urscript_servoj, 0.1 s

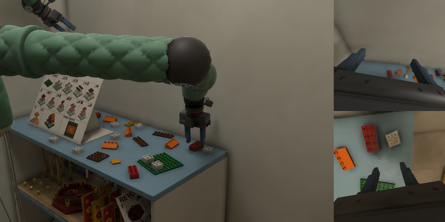R joints 93 66 -116 107 -99 63 -148, 715 -445 68, 9 2 -100, 19 -98 0, 50. L joints 152 -14 146 130 114 52 67, 705 380 440, 75 -18 -64, -8 -98 18, 110. Torso joints 693. Base. Camera -311 -1282 643, 68 66 -32, 69 -72 -1
servoj([1.6213, 1.1531, -2.0249, 1.8629, -1.7313, 1.0923, -2.5831]) # right
rq_move(138) # right
servoj([2.6503, -0.2474, 2.5517, 2.2649, 1.9863, 0.9076, 1.1609]) # left
rq_move(0) # left
set_torso([0.693])
set_base([0.000, 0.000, 0.0000])

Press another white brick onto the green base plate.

servoj([1.6010, 1.1076, -2.0023, 1.7663, -1.7011, 1.0626, -2.7243]) # right
servoj([2.6513, -0.2477, 2.5518, 2.2657, 1.9856, 0.9080, 1.1613]) # left
set_base([0.000, 0.000, 0.0004])
